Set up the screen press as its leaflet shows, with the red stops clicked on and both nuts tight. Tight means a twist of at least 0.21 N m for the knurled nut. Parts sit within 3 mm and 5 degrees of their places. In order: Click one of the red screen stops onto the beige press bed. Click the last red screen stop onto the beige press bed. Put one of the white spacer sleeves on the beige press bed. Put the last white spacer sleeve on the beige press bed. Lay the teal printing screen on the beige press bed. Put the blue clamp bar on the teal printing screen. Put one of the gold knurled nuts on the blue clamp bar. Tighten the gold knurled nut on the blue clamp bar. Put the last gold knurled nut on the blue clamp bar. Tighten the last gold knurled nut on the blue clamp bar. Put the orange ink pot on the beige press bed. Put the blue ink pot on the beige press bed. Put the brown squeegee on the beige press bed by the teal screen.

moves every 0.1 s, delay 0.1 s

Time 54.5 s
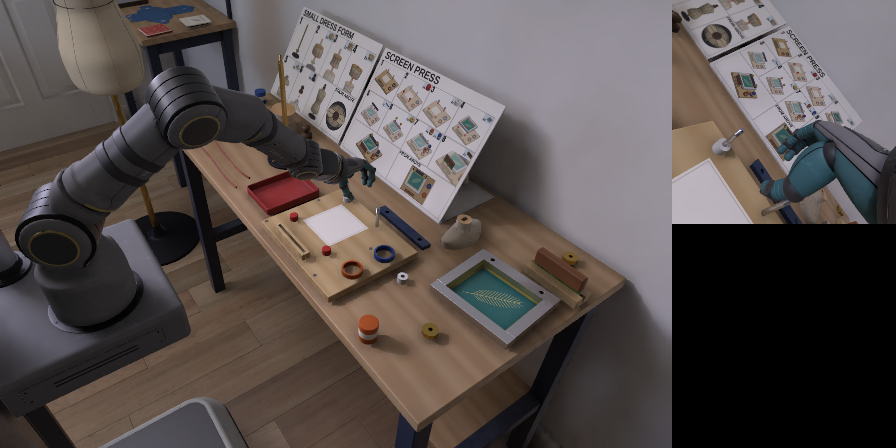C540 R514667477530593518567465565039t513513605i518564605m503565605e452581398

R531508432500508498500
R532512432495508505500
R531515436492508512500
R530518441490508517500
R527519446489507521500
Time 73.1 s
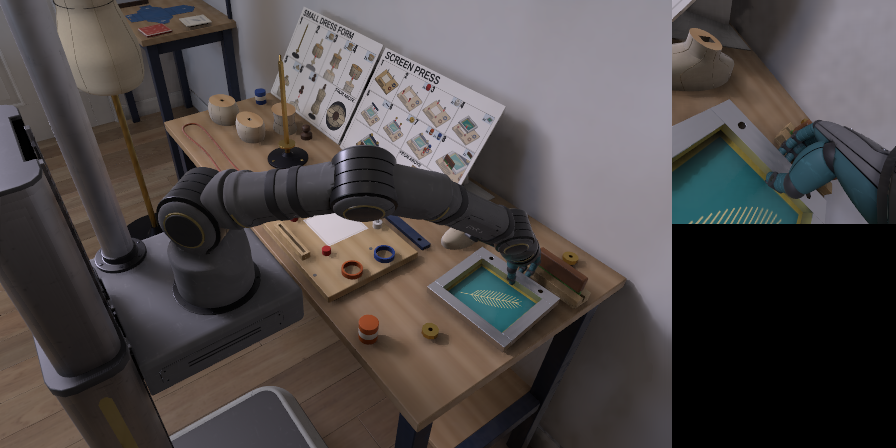C540 R591678429500600500578500562021t513524604i517557605m503558604e508595388

R480431515
R471434521500502503500
R462441528499502503500
R454449533
R447461539499501504500
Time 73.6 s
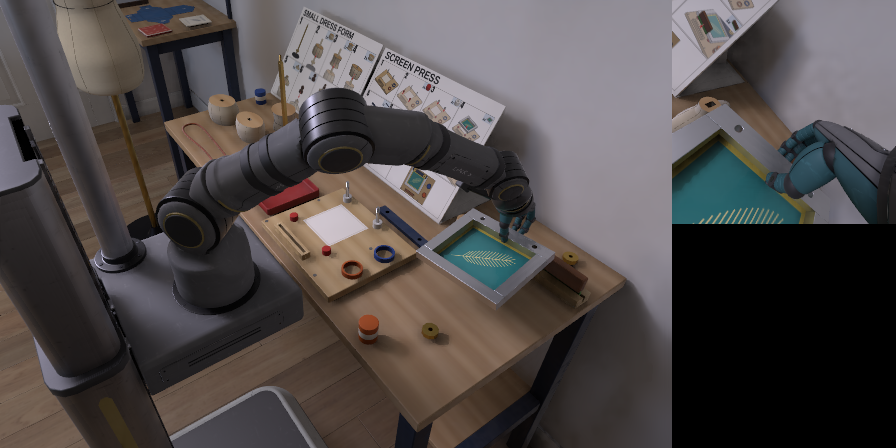C540 R579656438498600500580502560021t513524604i517557605m503558604e497576393

R442472543499501504500
R439483545500502504500
R438490545
R438497544500502503500
R439503544499501503500
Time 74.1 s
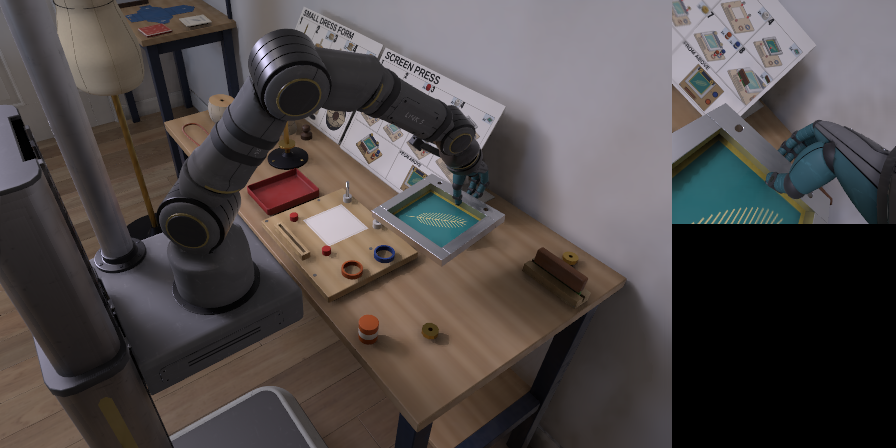C540 R559650453495600500581504559021t513524604i517557605m503558604e483563402

R439508543499501503500
R440512542499501503500
R440516541499502503500
R440521541500502503500t503519494
R441524541500502503500
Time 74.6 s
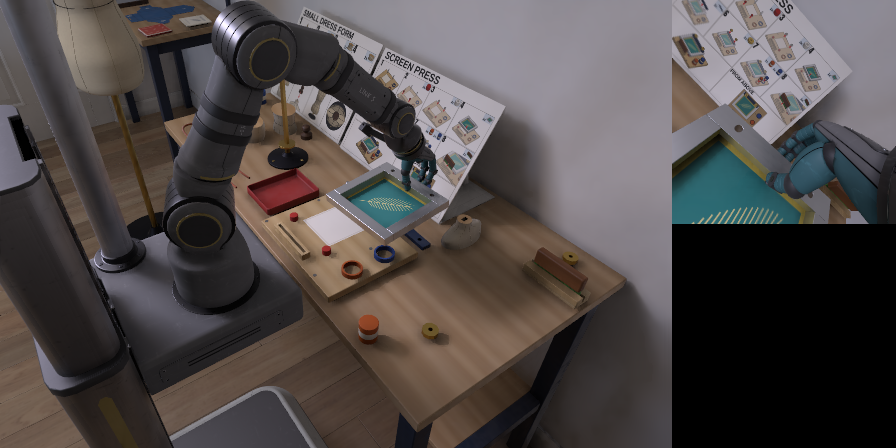C540 R536655469492600499582507557022t513524604i517557605m503558604e472559412

R442526540499501504500
R449529536499501504500
R457530530
R472524520
R484514511
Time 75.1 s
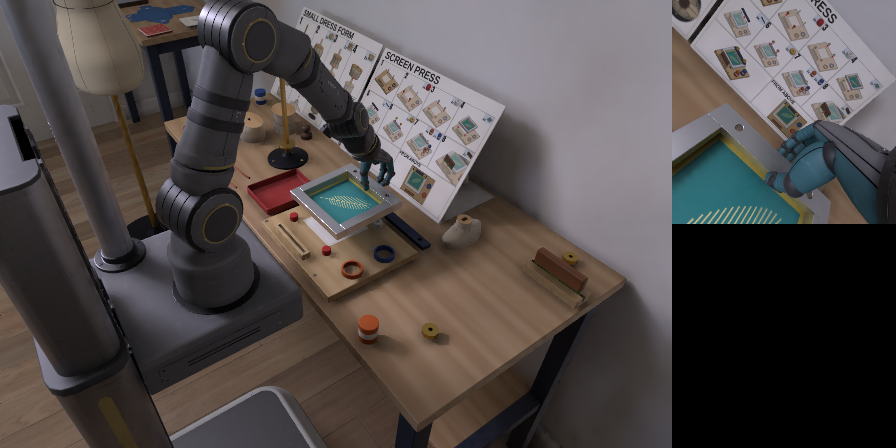C540 R518666482489599499582510556022t514523604i517557605m503558604e467560425

hold
hold
hold
hold
R501500500499501505500
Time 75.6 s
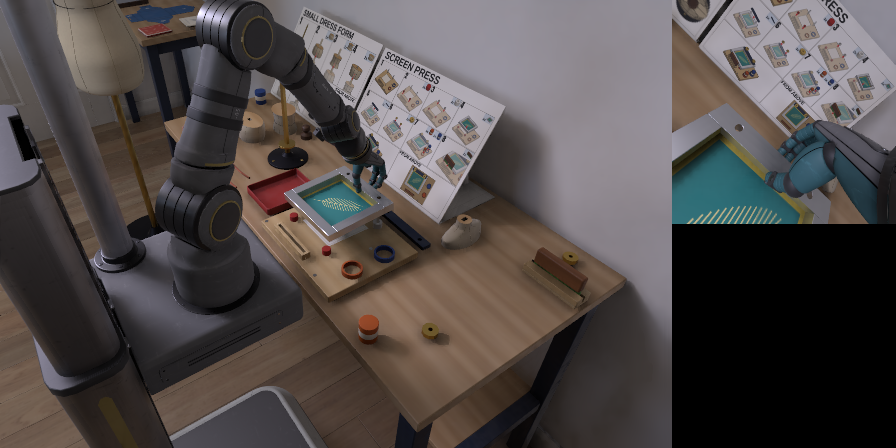C540 R516668483489599499582510556022t514523604i517557605m503558604e466561427

R501500500498501508500
R502500500498500509500
hold
hold
hold
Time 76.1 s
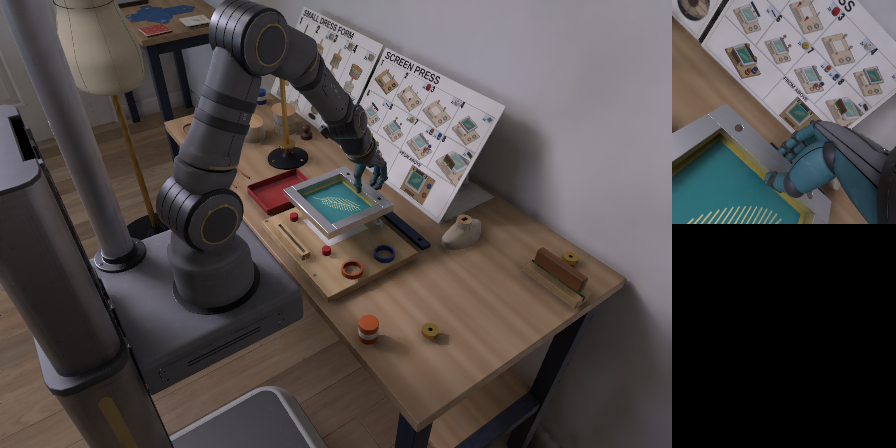C540 R516668483481598497581517555022t514523604i517557605m503558604e471562424

R500499499
hold
hold
R500499499500500501500
R499500499t501519493i500489497
R499502499501500502500
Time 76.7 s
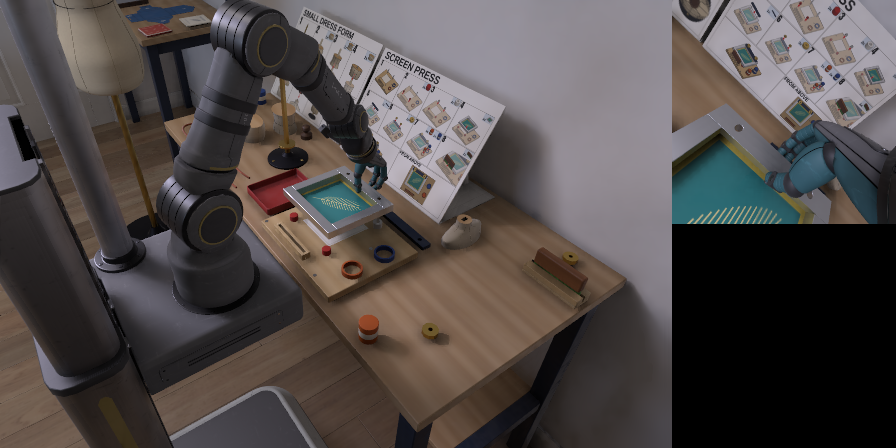C540 R516668483481598497581518556022t514523604i517557605m503558604e471562424

R499504500
R500506500
R499508500501500499500
R499508499502500496500
R498508498503500494500
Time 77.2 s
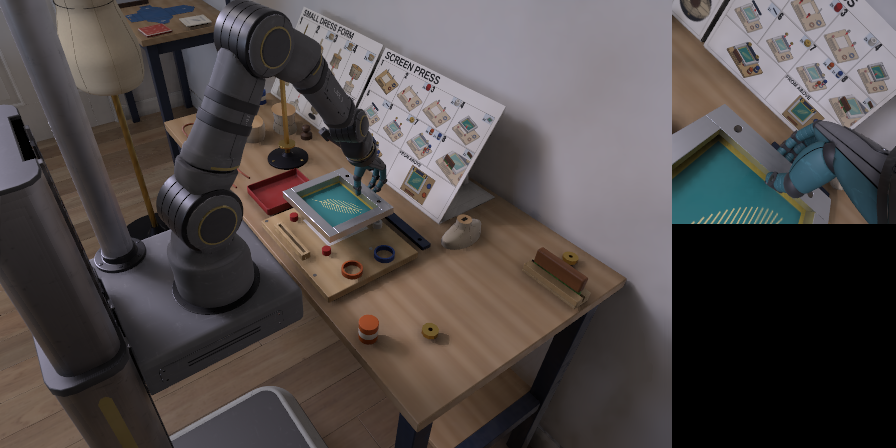C540 R516671483482598499581516556022t513524604i518557605m503558604e472562425

R498507498503500495500
R498507498
R499507498
R500507498
R500508499499500501500
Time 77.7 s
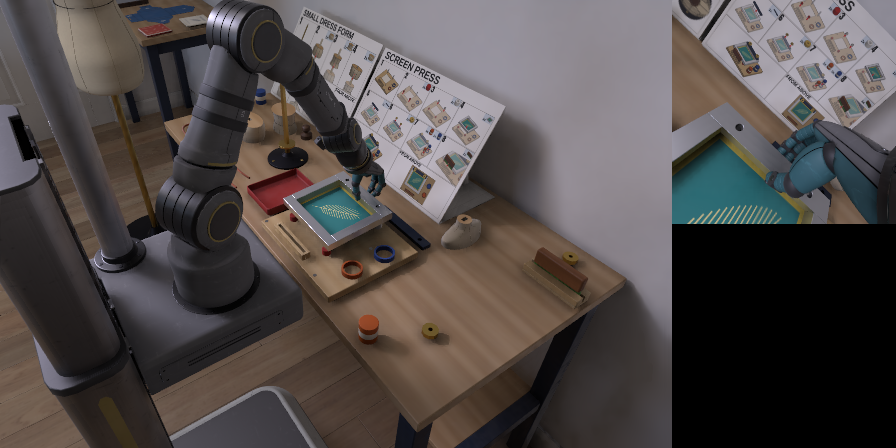C540 R515673483486599502582511556022t513524604i518558605m503559605e468563429

R500508499499500502500
R500509500498500503500
R500508500498500503500
R500508500498500503500
R501508500498500503500
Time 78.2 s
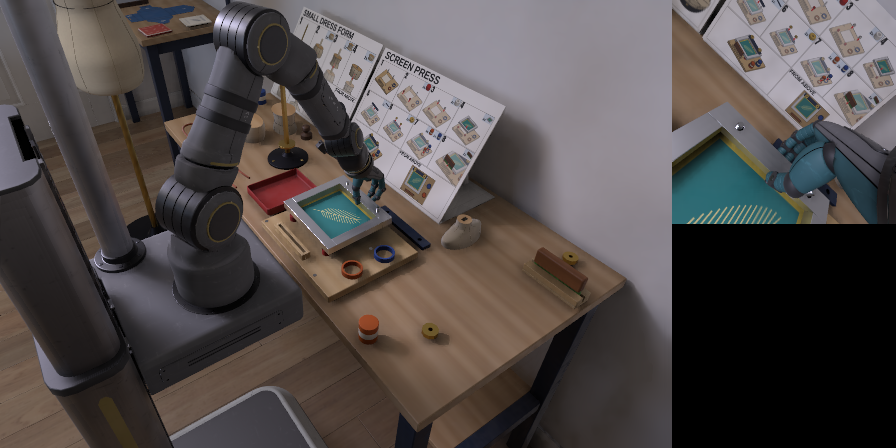C540 R516676483483599500582514556022t513524604i518558605m503559605e471565430

R501508500498500503500
R501508500498500503500
R501507500
R501505500499500502500
R501503501
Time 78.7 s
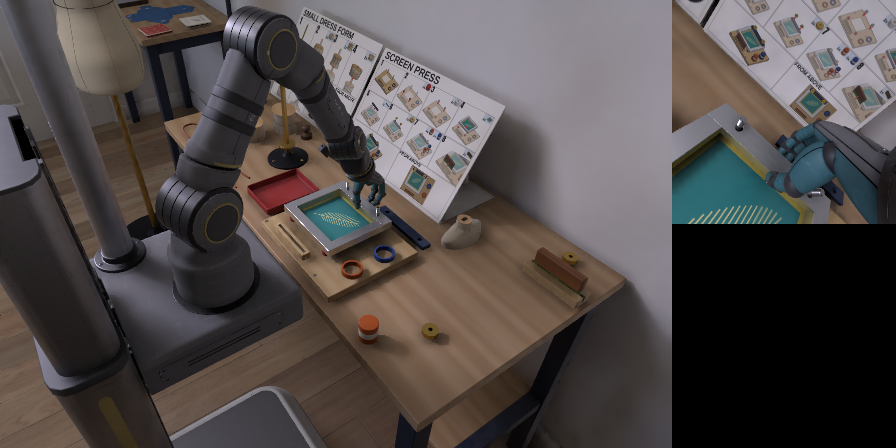C540 R516680483480598498581518556022t513524604i518558605m503559605e474567431

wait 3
R500501499t501512496i499493498m500497499
R500500499t500502500i500499500m500499500
Rt500499500i500501500m500501500
Rt500499500i500502500m500502500
Rt500499500i500502500m500503500
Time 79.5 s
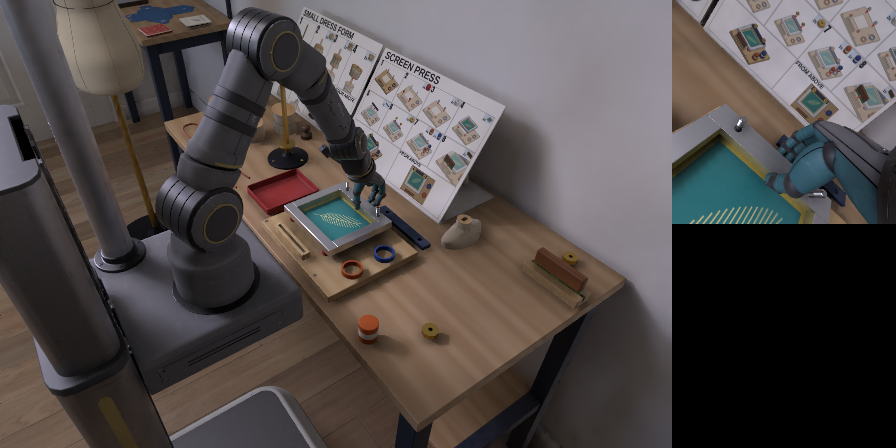C540 R516680483480598498581518555025t513522604i518559605m503560605e474567431

Rt500498500i500503500m500503500
Rt500496500i500503500m500503500
Rt500495500m500501500
Ri500501500
Rt500497500
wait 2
